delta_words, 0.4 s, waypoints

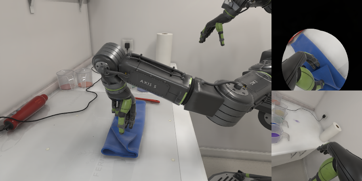R 381 146 950, 0 100 0, -61 0 79, 96, tips 15 -12 123, 21 106 124, 4 106 125, -13 107 122, -28 104 102. L -32 325 472, -7 96 -28, -28 -29 -92, 40, tips 15 -20 124, 24 -74 125, 6 -75 125, -10 -40 66, -21 -39 60. Camera 1281, 0 40 92, 100 0 0

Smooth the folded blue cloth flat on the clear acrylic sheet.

R right 0 L down 12 tipaway 0 open 1t500501500i500500500m500499500r500500500l501500500
